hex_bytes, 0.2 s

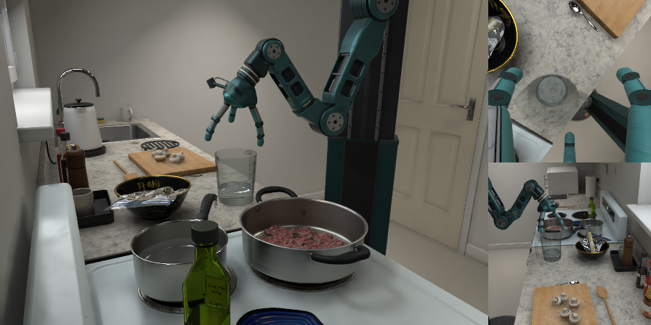R -30 196 1051, -18 94 29, 80 -3 60, 148, tips 0 -84 153, 73 42 152, -73 42 153. Camera 1312, 0 26 96, 100 0 0

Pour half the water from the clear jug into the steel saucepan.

7837CD7C683C7048D6000800800800800800800800800800
